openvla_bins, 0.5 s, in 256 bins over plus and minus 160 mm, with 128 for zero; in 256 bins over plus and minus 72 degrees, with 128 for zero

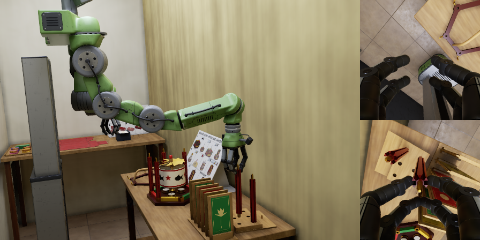R 212 192 1401, 6 99 14, -75 14 -65, 17, tips 18 -16 146, 18 17 146, -18 6 145, -18 -5 145. L -412 75 2152, 5 99 14, 89 2 -46, 30, tips 18 23 147, 18 -23 147, -18 -23 147, -18 23 147. Base. Camera 642, -6 -99 -14

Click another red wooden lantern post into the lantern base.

120 124 155 129 145 131 4 128 128 128 128 128 128 128 128 128 128 128 128 128 128 128 128 128 128 61 128 128 128 128 128 128 128 128 128 128 128 128 128 128 128
